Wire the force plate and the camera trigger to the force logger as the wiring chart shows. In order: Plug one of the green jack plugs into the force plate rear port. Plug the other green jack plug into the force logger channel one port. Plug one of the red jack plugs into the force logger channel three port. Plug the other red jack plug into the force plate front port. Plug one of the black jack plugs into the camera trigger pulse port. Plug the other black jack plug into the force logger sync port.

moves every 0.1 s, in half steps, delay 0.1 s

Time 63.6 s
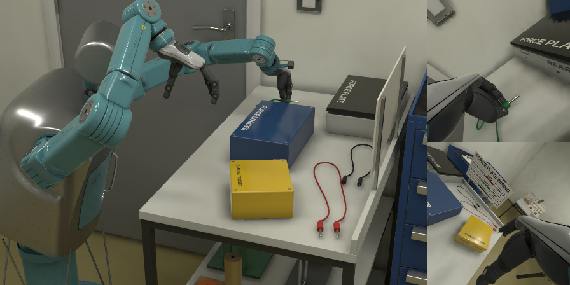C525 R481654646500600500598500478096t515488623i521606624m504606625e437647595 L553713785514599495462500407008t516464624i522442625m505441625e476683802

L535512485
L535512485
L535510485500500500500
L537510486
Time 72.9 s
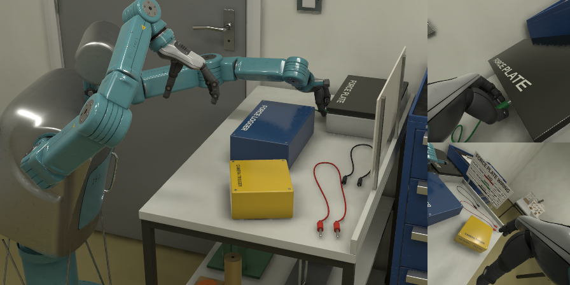C525 R481654646500600500598500478096t515488623i521606624m504606625e437647595 L582719773529596503463514408013t515467624i521439625m504440626e491685776

Lt500494498i499503499m500503498
Lt502483494i499509496m501507497
Lt503474490i499515494m501510496
Lt503472488i499516493m501510496
Lm500510496
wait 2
L503500500
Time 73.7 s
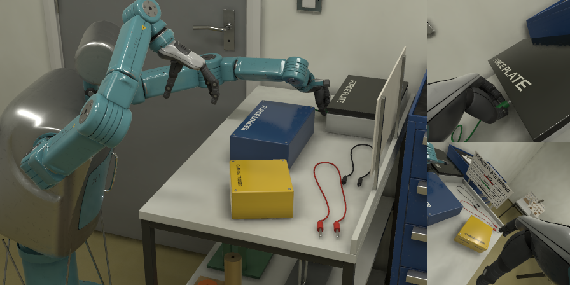C525 R481654646500600500598500478096t515488623i521606624m504606625e437647595 L582719772529596503463514408009t515465624i521441625m504441625e491685776

L504500498
L505500497
hold
L505500497
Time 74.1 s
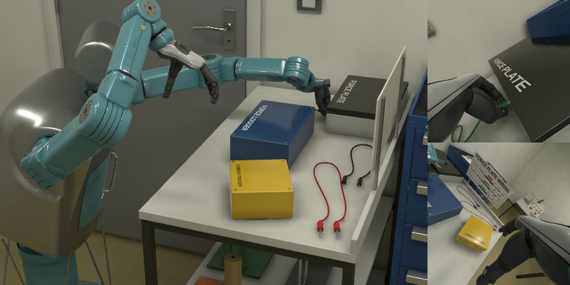C525 R481654646500600500598500478096t515488623i521606624m504606625e437647595 L583719772528596503463514408009t514465624i521441625m504441625e492685775

L507500495
L508500496
L509500495
L511500493
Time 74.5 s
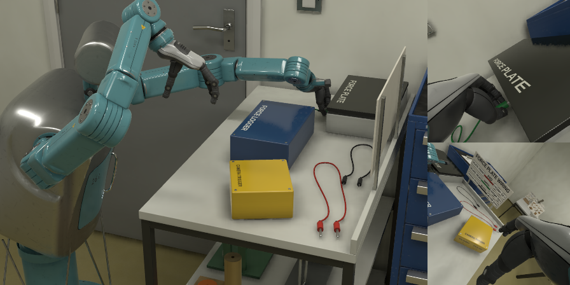C525 R481654646500600500598500478096t515488623i521606624m504606625e437647595 L583719772528596503463514408009t513465624i520441625m504441625e492685774

L511500493
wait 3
Lt506474489m501511495
hold
hold
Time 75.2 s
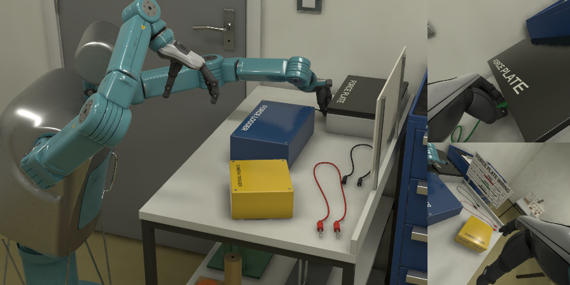C525 R481654646500600500598500478096t515488623i521606624m504606625e437647595 L584719772528596503463514408009t514465624i520441625m504441625e492685773

L507500495
L509500495
L509502495
L509502495
L509500495
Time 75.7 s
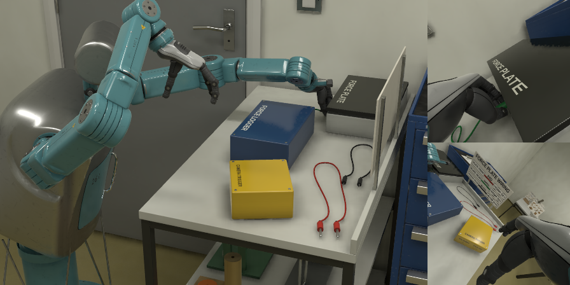C525 R481654646500600500598500478096t515488623i521606624m504606625e437647595 L584719772528596503463514408009t514465624i520441625m504441625e493685772

L509500495
hold
hold
hold
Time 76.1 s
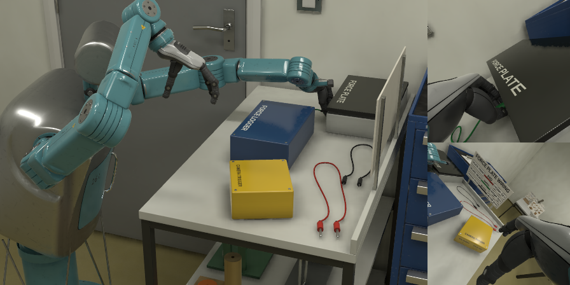C525 R481654646500600500598500478096t515488623i521606624m504606625e437647595 L585719772528596503463514408009t514465624i520442625m504441625e493685771

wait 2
L507502495
L508502494
Lt507473488
L509500495
hold
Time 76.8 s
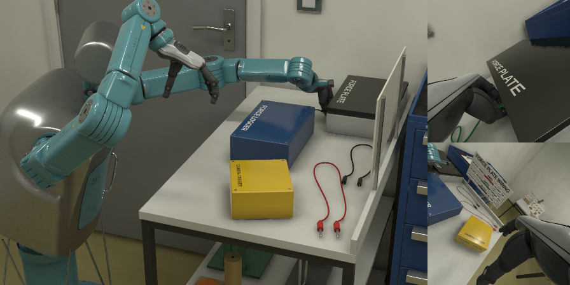C525 R481654646500600500598500478096t515488623i521606624m504606625e437647595 L585719772528596504463514408009t514465624i520441625m504441625e493685770

hold
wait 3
L504502495
L500502497
L498502499
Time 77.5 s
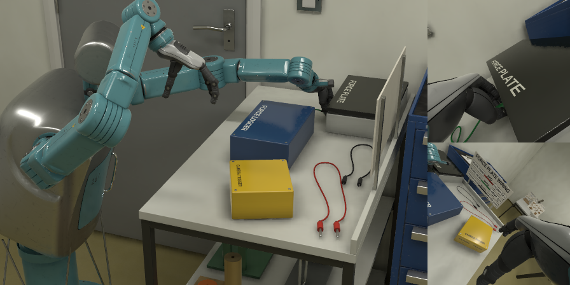C525 R481654646500600500598500478096t515488623i521606624m504606625e437647595 L585719772528596504463514408009t514465624i520442624m504441625e493685770

L497502500
L496502499
L494500501
hold
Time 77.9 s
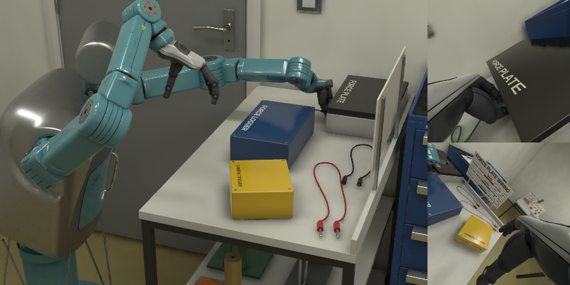C525 R481654646500600500597500478096t515488623i521606624m504606625e437647595 L584719771529596503463514408009t516464624i521441625m504441625e492686773

L496500502
hold
hold
Lt504474489
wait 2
Lt502487495i500508497m500506497
L499502502t500499500i500501500m500501500
Lt500501500i500499500m500499500
L497498500t500501500i499498500m500498500
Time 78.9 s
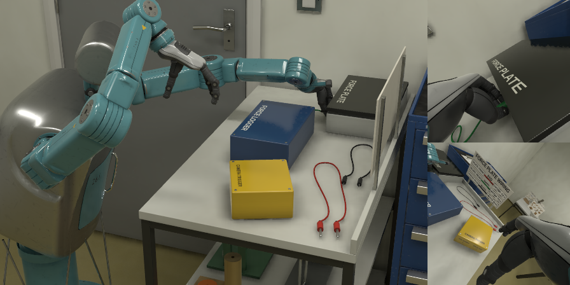C525 R481654646500600500598500478096t515488623i521606624m504606625e437647595 L584719772529596503463514408011t516466624i521440625m504441625e492686773

L497488500t500501500i500498500m500498500
L497472500t500502500i500498500m500497500
L495454503t499509500i500492500m500492500
L491442505t499514500i500486500m500487499
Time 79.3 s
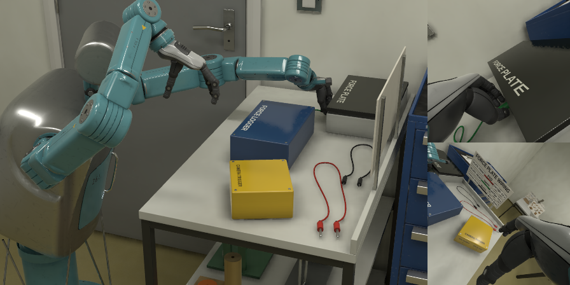C525 R481654646500600500598500478096t515488623i521606624m504606625e437647595 L584716772529596503463514408015t517468624i521438625m504438626e492685773

L485436509t499517500i500482500m500486499
L482440509t499518500i500482500m500484500
L488462506t500518500i500482500m500482500
L496486502t500517500i500485500m500483500
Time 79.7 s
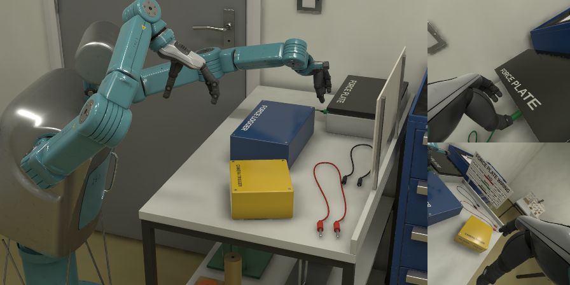C525 R481654646500600500598500478096t515488623i521606624m504606625e437647595 L581704773529596503463514408052t515486624i521418625m504421625e491679774

hold
Li500497500
Lm500498500
L489490504500502500500e490490518
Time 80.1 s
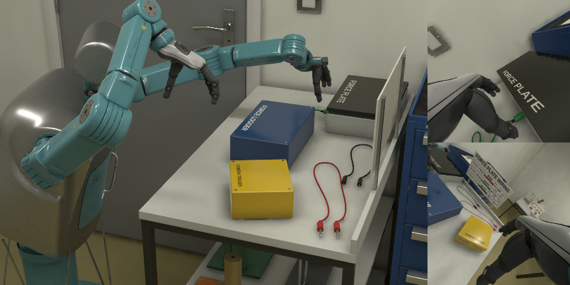C525 R481654646500600500598500478096t515488623i521606624m504606625e437647595 L580702773529596503463514408084t515503624i521404625m504405625e491678775

L471472510500508500500
L454462512502516501500
L446466510502526501500
L447478506503532503500
